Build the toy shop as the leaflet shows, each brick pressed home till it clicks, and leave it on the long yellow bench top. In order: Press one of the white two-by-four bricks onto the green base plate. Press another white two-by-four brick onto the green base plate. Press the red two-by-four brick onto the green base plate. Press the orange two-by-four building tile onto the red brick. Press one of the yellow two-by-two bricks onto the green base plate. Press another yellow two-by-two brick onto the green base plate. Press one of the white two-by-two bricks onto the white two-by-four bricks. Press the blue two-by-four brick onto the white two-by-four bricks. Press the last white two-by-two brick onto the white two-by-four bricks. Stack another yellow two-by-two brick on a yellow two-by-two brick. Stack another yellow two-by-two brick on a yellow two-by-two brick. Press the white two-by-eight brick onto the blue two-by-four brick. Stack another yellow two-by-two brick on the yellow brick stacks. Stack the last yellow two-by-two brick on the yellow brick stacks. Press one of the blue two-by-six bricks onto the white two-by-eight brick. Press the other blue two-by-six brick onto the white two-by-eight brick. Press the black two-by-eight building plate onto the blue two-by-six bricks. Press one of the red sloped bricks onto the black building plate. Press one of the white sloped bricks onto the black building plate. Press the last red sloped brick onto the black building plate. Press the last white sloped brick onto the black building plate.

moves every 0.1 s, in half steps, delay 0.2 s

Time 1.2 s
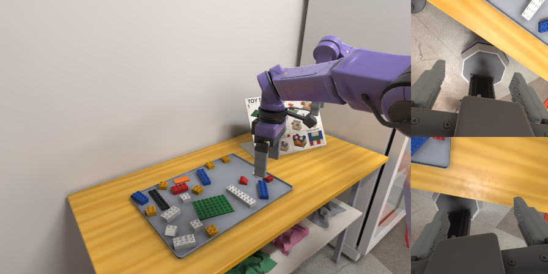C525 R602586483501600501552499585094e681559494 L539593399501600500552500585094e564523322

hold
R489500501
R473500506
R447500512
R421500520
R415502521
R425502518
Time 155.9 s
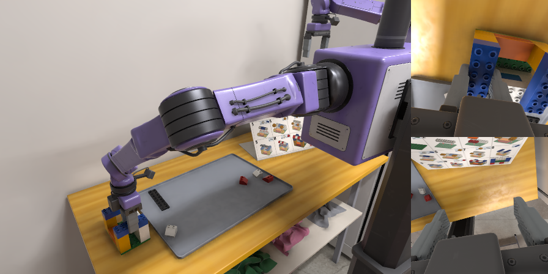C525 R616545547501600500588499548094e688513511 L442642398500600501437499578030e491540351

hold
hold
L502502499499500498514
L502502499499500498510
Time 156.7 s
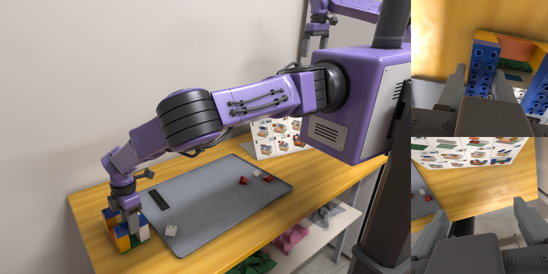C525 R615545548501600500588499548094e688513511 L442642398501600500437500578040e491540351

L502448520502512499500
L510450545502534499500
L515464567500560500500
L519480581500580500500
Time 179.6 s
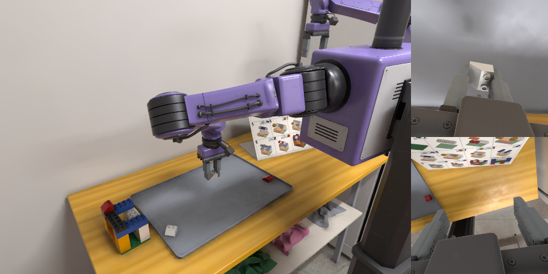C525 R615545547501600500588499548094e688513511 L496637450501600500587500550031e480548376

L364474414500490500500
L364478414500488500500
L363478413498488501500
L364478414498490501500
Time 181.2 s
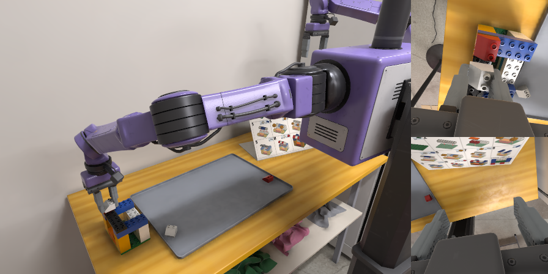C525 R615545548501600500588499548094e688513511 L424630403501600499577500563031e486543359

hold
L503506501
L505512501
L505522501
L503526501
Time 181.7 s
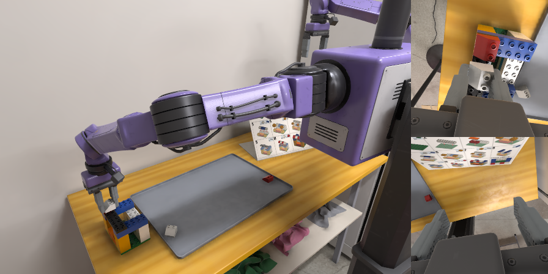C525 R615545548501600500588499548094e688513511 L425630403501600499577500563031e486543359

L500526500
L499522503
L499516503
L501510502
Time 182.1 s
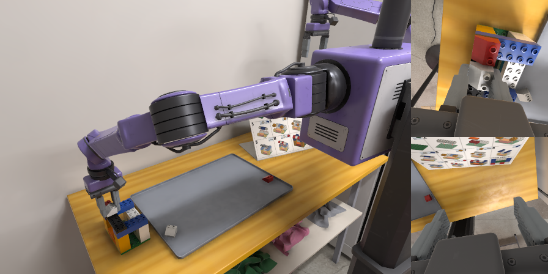C525 R615545548501600500588499548094e688513511 L425635404501600499577500563031e486544361

L502506499
hold
hold
L500508500
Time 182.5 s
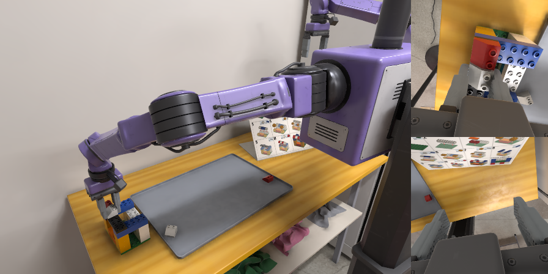C525 R615545547501600500588499548094e688513511 L425636404500600499577500563031e485544361

L500514500
L500518500
L502522499
L500520500
hold
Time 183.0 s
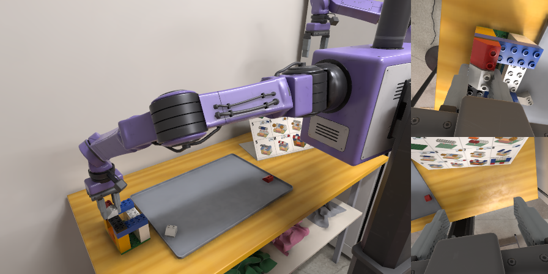C525 R616545547501600500588499548094e688513511 L425636404500600500578500563031e485544362

L500510500
L500504500
L500502500
hold
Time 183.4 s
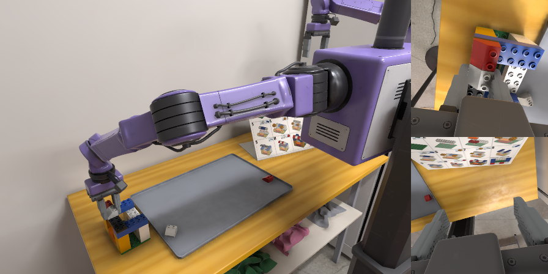C525 R616545547501600500588499548094e688513511 L425636404500600499577500563031e485544362

hold
hold
L500502500500500500514
L500502500500500500510
hold
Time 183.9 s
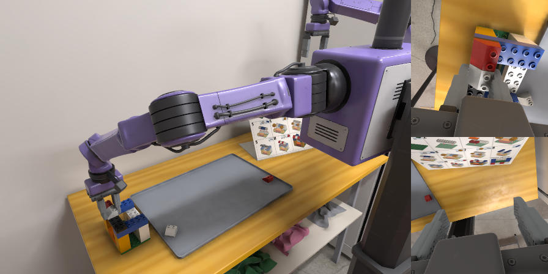C525 R615545548501600500588499548094e688513511 L425636404501600499577500563031e485544362

hold
L503486501
L504464502
L527448515500508500500
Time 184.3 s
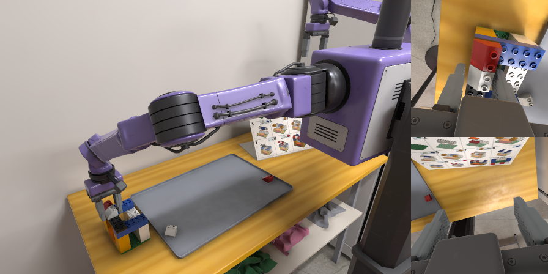C525 R615545548501600500588499548094e688513511 L425637404501600499578500563041e485544362

L567448536500522500500
L609464557500536500500e520484459
L635482570500542500500e516486468
L645498576499540498504e508490482
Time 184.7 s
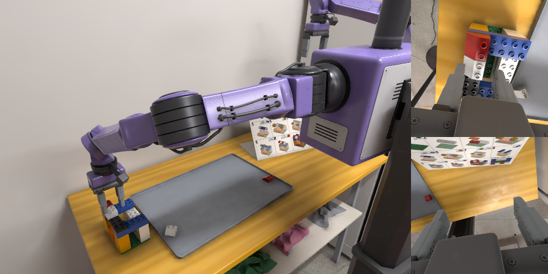C525 R615545547502600500588499548094e688513511 L431629407500600499582500558041e488542355

L649510579499534498500e500498496
L648516577499536498500e493502508
L648520577501546497500
L648520577501556497500
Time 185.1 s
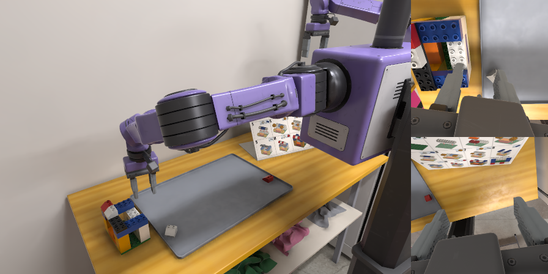C525 R615545548501600500588499548094e688513511 L455629420500600499592501538045e490541354

L648520577501562497500
L646520578500560500500
L645522576500556500503
L645524576500552500500
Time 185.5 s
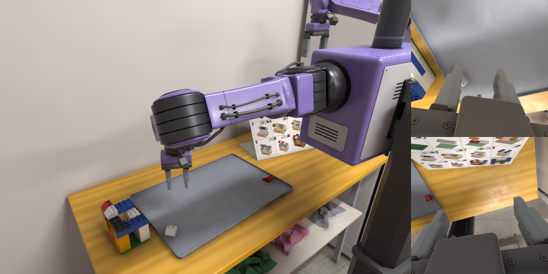C525 R615545547501600500588499548094e688513511 L479632433500600499600500507045e486543361

L644526574501550497496e471538602
L644524574501550497500
L647522575501548497500
L648520577502548499500
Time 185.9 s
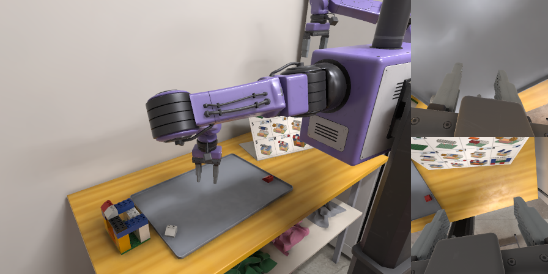C525 R615545548501600500588499548094e688513511 L503636447499600498597500476043e480549378

L645520576500548500500e512552650
L645522576500550500500
L645524576500552500500
L642528575502552499500e558548646
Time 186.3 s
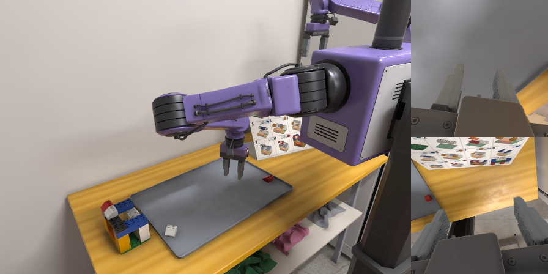C525 R615545548501600500588499548094e688513511 L527640460499600498586500449043e481558403

L633532571502550499500e571548632
L613538560502540499500e570546603
L582542543e559538570
L549538525
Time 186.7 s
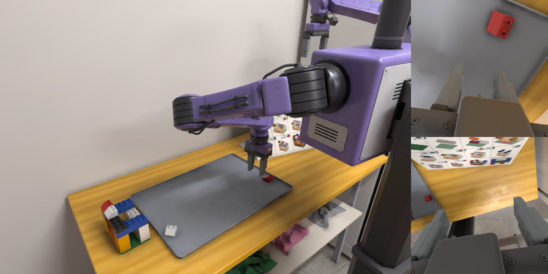C525 R615545548501600500588499548094e688513511 L551645474499600498567500426043e492565427

L520526511502502499500
hold
hold
hold
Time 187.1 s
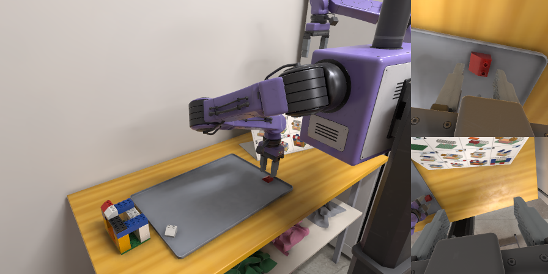C525 R615545548501600500588499548094e688513511 L560651478499600499562500421043e497569433

hold
L497516499
L497532499
L497542499
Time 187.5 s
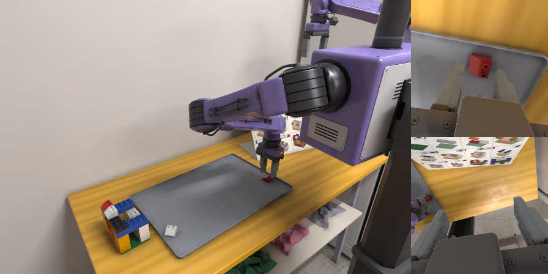C525 R615545548501600500588499548094e688513511 L559651478499600499561500421043e497569432

L500538500
L499526498e507516496
L499512498500500500460e501512495
L500502500500500500460
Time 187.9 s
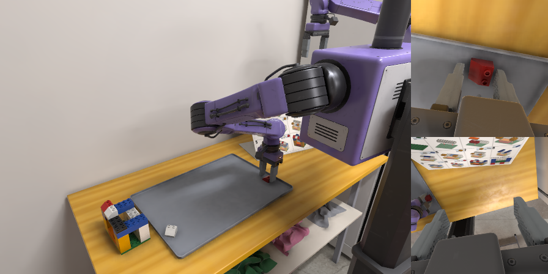C525 R615545548501600500588499548094e688513511 L559657478499600499561500421043e499572432

L500500500500500500464
hold
L500496500
L499476498
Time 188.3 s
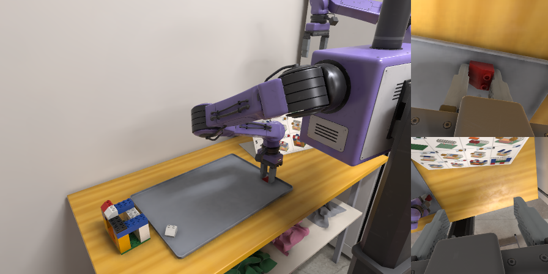C525 R615545548501600500588499548094e688513511 L559658478499600499561500421031e499573432

L494454494500498500500
L464436477500490500500e459460468
L428432454500480500500e436452433
L391442434500464500500e422450392
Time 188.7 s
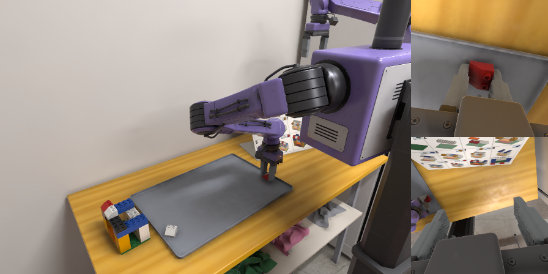C525 R615545548501600500588499548094e688513511 L558652477499600499563500422031e496569431

L372456421500452500500e425450368
L362468415498448501500e436450352
L361474414497448499500e452448343
L360474416498450501500e469448341
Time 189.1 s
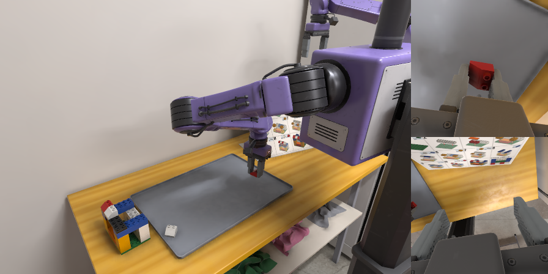C525 R615545547501600500588499548094e688513511 L538643465500600500579500439031e483561410

L360474416498450501500
L360476416498452501500
L359476415498452501500
L357476416498450501500
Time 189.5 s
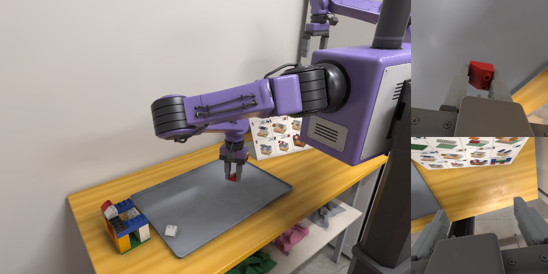C525 R615545548501600500588499548094e688513511 L515639450500600499593500464031e479552383

L356474414500448500500
L357474416500446500500
L358474413500444500500
L357474416498440501500e537474428
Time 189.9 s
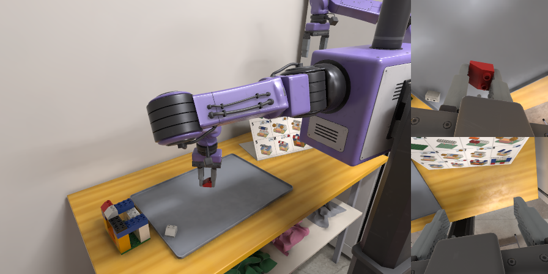C525 R615545548501600500588499548094e688513511 L491635435500600499600499494031e485544361

L359476415498438501500e535478445
L358476417498446501500e529480463
L360478416500456500500
L360480416500464500500
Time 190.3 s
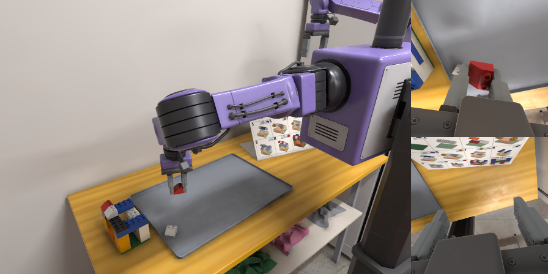C525 R615545547501600500588499548094e688513511 L468630421501600499596499529031e492540350

L360480416498464501500
L364486419499456503500
L371492424499452503500
L399510440499462503500
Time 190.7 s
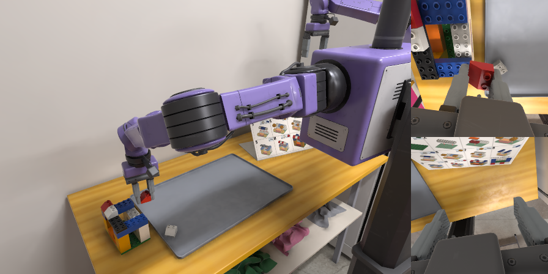C525 R615545547501600500588499548094e688513511 L444627406501600499587499549031e493540349

L431522459
L465524479
hold
L497504499
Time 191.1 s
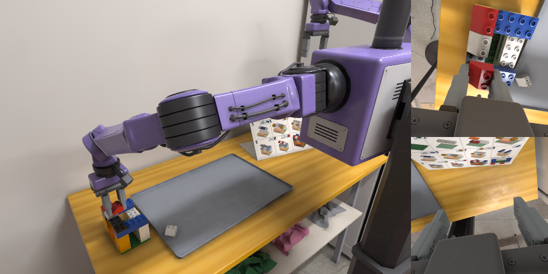C525 R615545547501600500588499548094e688513511 L430629397501600499577500563031e490541352

L500500500500500500500
hold
hold
L503506501
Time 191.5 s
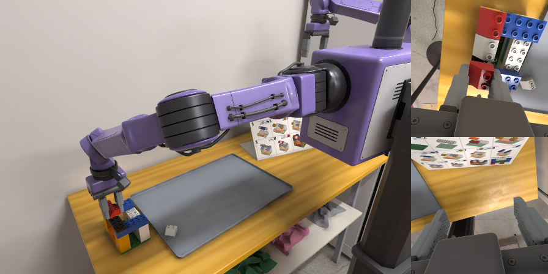C525 R615545548501600500588499548094e688513511 L430630397501600499577500563031e490541352

L504512500
L506520499
L504524500
L501526502
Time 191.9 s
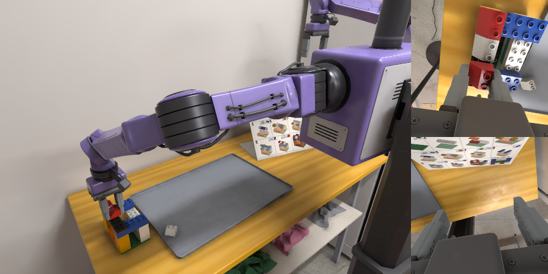C525 R615545548501600500588499548094e688513511 L430632397501600499578500563031e490541353

L498522501
L498516501
L500510500
hold
